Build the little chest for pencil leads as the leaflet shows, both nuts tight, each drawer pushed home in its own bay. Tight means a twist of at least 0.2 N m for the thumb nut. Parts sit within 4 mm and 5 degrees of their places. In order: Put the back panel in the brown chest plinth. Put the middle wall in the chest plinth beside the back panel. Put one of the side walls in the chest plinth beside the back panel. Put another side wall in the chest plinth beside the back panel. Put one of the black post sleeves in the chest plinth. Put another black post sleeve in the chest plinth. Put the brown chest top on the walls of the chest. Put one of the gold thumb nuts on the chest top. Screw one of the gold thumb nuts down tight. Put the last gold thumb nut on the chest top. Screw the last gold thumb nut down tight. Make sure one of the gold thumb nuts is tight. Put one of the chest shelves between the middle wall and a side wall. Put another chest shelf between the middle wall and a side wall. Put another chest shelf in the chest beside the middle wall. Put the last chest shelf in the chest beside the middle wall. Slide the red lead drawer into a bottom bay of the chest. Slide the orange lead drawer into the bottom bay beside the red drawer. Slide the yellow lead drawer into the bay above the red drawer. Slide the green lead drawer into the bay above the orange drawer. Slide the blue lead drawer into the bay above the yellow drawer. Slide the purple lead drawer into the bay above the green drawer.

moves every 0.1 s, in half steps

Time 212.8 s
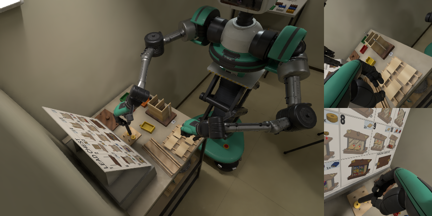C550 R441670372500600499401501514007t515536624i524559625m506557625r490542557l478542551e479620453 L518675350493600494558500418013t515467624i524439625m507439625r490460566l479461560e611644346

R530464517500474500500
R528462515502474500500
R528462515502474498500m500495498
R530464515500474498500
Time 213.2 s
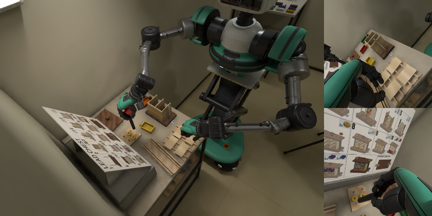C550 R447662375500600499400500494006t515536624i524559625m506557625r490543556l478542551e475616463 L518675350493600494558500418013t515467624i524439625m507439625r490460566l479461560e611644346

R532472516500474500500
R534482518500474500500
R534488518500474498500
R535490520500474498500
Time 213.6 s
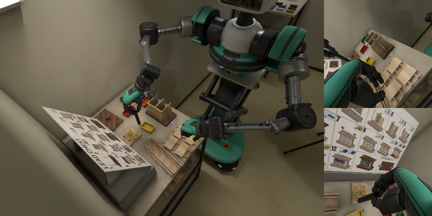C550 R455658379500600499403500475006t515536624i524559625m506557625r490543556l478542551e472615471 L518675350493600494558500418013t515467624i524439625m507439625r490460566l479461560e611644346

R537490520500474500500
R539490520500474500500
R539490520500474498500
R536490518500474498500
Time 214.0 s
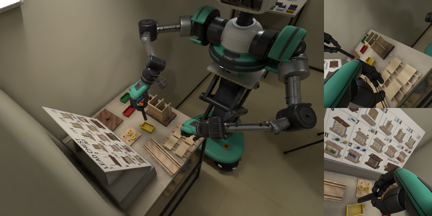C550 R463656383501600499410500456006t515536624i524559625m506557625r490543556l478542551e471615479 L518675350493600494558500418013t515467624i524439625m507439625r490460566l479461560e611644346

R537490520500474500500
R539490520500474500500
R539490520500474500500
R537490520500474500500
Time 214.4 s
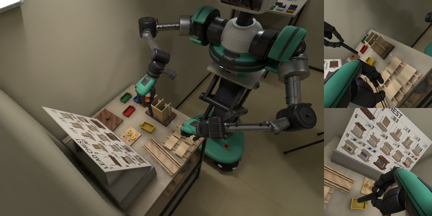C550 R471654387500600499421499439006t515536624i524559625m506557625r490543556l478542551e470615486 L518675350493600494558500418013t515467624i524439625m507439625r490460566l479461560e611644346

R537490522500476498500
R539490522502476498500
R539494524500476500500
R540502528500476500500
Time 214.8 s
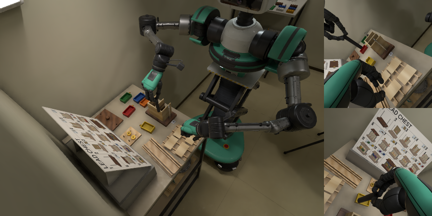C550 R479652392500600499433499425006t515536624i524559625m506557625r490543556l478542551e470615492 L518675349493600494558500418013t515467624i524439625m507439625r490460566l479461560e611644346

R542506533500478498500
R542506535500480498500
R538506532500482500500
R532504528502484500500
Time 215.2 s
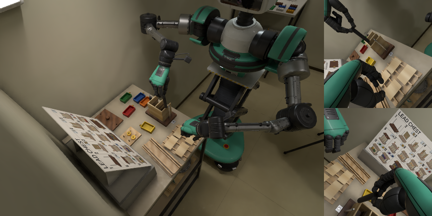C550 R488653399501600499446499416006t515536624i524559625m506557625r490543556l478542551e471616500 L518675350493600494558500418013t515467624i524439625m507439625r490460566l479461560e611644346

R527502521502486500500
R520502516500490498500
R511502511500494498500
Rt501509497i498494498
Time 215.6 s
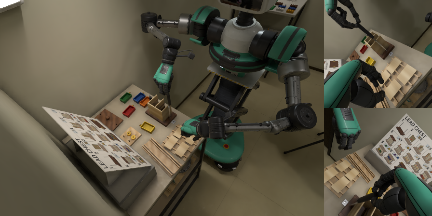C550 R492654403501600499453500412006t515536624i524559625m506557625r490543556l478542551e472617504 L518675350493600494558500418013t515467624i524439625m507439625r490460566l479461560e611644346

R502500500
hold
Rt500506499i499496499m501496499
hold
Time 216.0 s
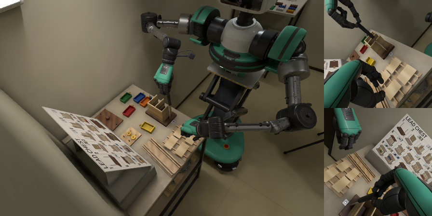C550 R493654403501600499453500412007t515536624i523559625m506557625r490543556l478542551e471617504 L518675349493600494558500418013t515467624i524439625m507439625r490460566l479461560e611644346

Rt500506498
Rt500507498m500497498
hold
hold
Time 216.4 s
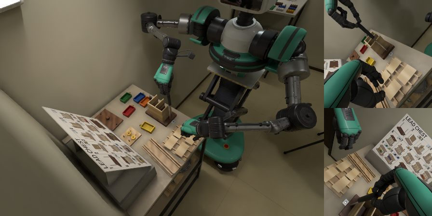C550 R493654403501600499453500412007t515535624i523559625m507557625r490543556l478542551e471617504 L518675350493600494558500418013t515467624i524439625m507439625r490460566l479461560e611644346

R500500500500500502500
R500500498502500504500
R500500498503500506500
R500502496503500508500
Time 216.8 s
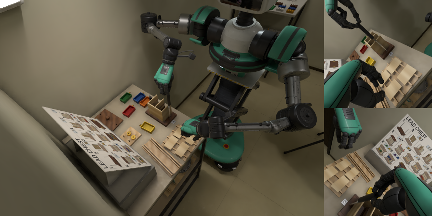C550 R492654403499600501453500412007t515535624i523559625m507557625r490543556l478542551e471616502 L518675350493600494558500418013t515467624i524439625m507439625r490460566l479461560e611644346

R500502498505500505500
R500502498505500505500
hold
R500500498500500502500t501508498
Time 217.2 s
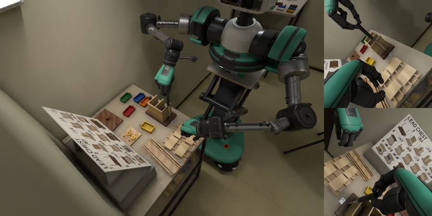C550 R492655402495600503453500412007t515535624i523559625m507557625r490543556l478542551e471616500 L518675349493600494558500418013t515467624i524439625m507439625r490460566l479461560e611644346

R498500500500500502500
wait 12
R502498500
hold
hold
R500500500
hold
hold
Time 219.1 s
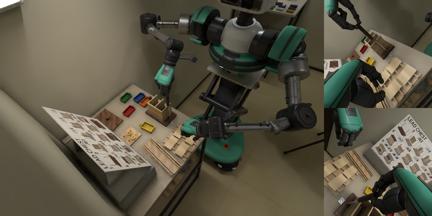C550 R492655402494600503453500412007t515535625i523559625m507557625r490543556l478542551e471616500 L518675350493600494558500418013t515467624i524439625m507439625r490460566l479461560e611644346

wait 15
R502498502
R504498503
R504500503
R504502502
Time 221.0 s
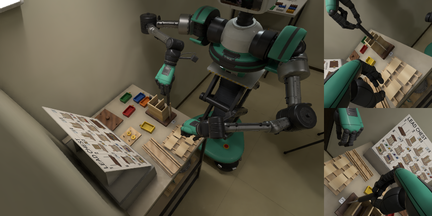C550 R493655402494600503453500412007t515535625i523559625m507557625r490543556l478542551e471616500 L518675350493600494558500418013t515467624i524439625m507439625r490460566l479461560e611644346

hold
R502504500
R502504500
R502504502
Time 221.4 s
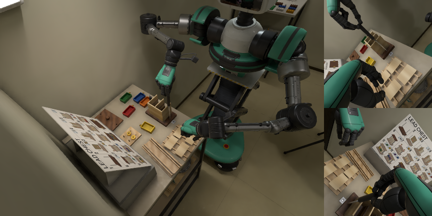C550 R493656402494600503453500412007t515535625i523559625m507557625r490543556l478542551e471616500 L518675350493600494558500418013t515467624i524439625m507439625r490460566l479461560e611644346

hold
R500502500
R500502500
hold
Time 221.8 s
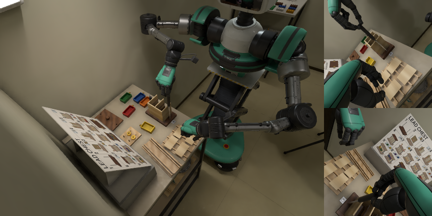C550 R493656402494600503453500412007t515535625i523559625m507557625r490543556l478542551e471617500 L518675350493600494558500418013t515467624i524439625m507439625r490460566l479461560e611644346

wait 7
R500502500
R498504500
R498506500t499508497i500497499m499497499
R498508500
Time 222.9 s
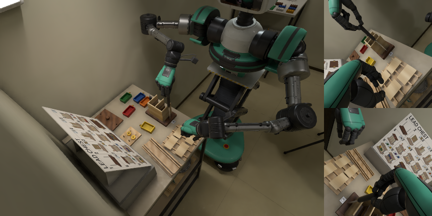C550 R493657402494600503453500412007t515535624i523559625m507557625r490543556l478542551e471617500 L518675350493600494558500418013t515467624i524439625m507439625r490460566l479461560e611644346

R498510500
R498514500
R498516500
R498518500
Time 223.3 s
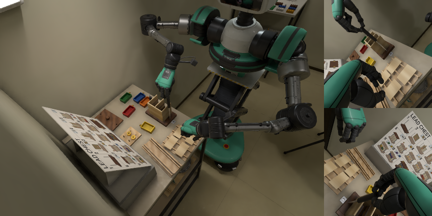C550 R492660402494600503453500412007t514536624i524559625m506557626r490543556l478542551e471618500 L518675350493600494558500418013t515467624i524439625m507439625r490460566l479461560e611644346

R500522500
R502526500t501507498
R502528500
R500530502
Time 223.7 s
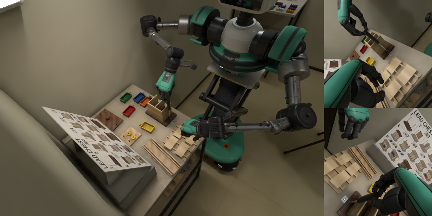C550 R492666402494600503453500412007t514536624i524559625m506557626r490543556l478542551e471620500 L518675350493600494558500418013t515467624i524439625m507439625r490460566l479461560e611644346

R500532502
R500532500
R502534500e500504498
R500534502
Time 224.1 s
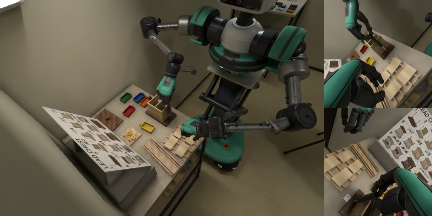C550 R492673402494600503453500412007t515536624i524559625m506557626r490543556l478542551e471622500 L518675350493600494558500418013t515467624i524439625m507439625r490460566l479461560e611644346

R500532502
R500532502
R500528500
R500526500
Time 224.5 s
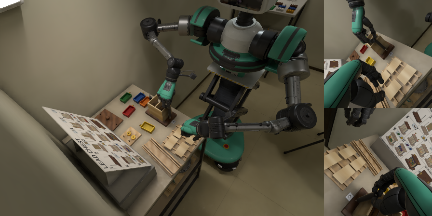C550 R492679403494600503453500412007t515536624i524559625m506557626r490543556l478542551e471624501 L518675350493600494558500418013t515467624i524439625m507439625r490460566l479461560e611644346

R500522500
R500518500
R500514500t501506498i499496498
R500512502
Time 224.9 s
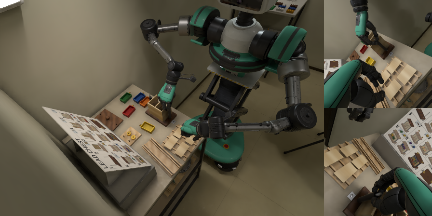C550 R492685403494600503453500412007t515536624i524559625m506557626r490543556l478542551e471626500 L518675350493600494558500418013t515467624i524439625m507439625r490460566l479461560e611644346

R500508502
R500506500
hold
R500502498
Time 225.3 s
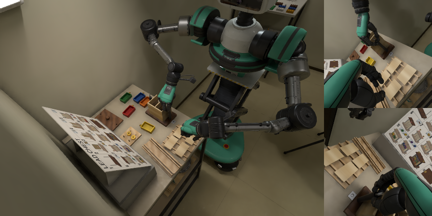C550 R492686403494600503453500412007t515536624i524559624m506557626r490543556l478542551e471627500 L518675350493600494558500418013t515467624i524439625m507439625r490460566l479461560e611644346

hold
R500500500
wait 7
Rt500504499i500498499m500498499
Rt500501500i500499500m500499500
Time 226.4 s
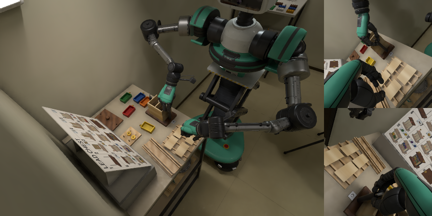C550 R492686402494600503453500412007t515535624i524559624m506557625r490543556l478542551e471627500 L518675350493600494558500418013t515467624i524439625m507439625r490460566l479461560e611644346

Rt500499500i500501500m500501500
Rt500498500i500502500m500502500
Rt500498500i500503500m500503500
Rt500497500i500503500m500503500
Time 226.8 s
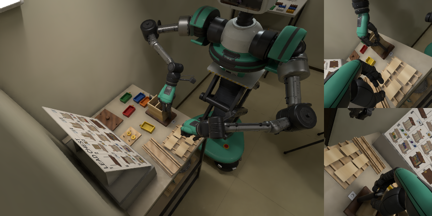C550 R492686402494600503453500412012t515533624i524561624m506559626r490543556l478542551e471627500 L518675350493600494558500418013t515467624i524439625m507439625r490460566l479461560e611644346

Rt500497500i500503500m500505500r500500501l500500501
Rt500497500m500505500r500500503l500499504
Ri500501501r500499504l500499503
Ri500501501r500498507l501498505
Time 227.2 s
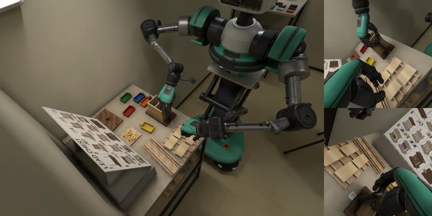C550 R492686402494600503453500412019t514530624i524564625m506564626r490542559l478541554e471627500 L518675350493600494558500418013t515467624i524439625m507439625r490460566l479461560e611644346

Rl500500503
Rr500500503l500500503
Rr500500502l500500502
Rr500500502
hold
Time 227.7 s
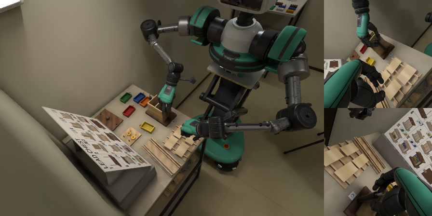C550 R492686402494600503453500412020t514529624i524564625m506565626r490541565l478540558e471627500 L518675350493600494558500418013t515467624i524439625m507439625r490460566l479461560e611644346

R500492500l501500501
R498480500
R498462500
R500444500l500499501
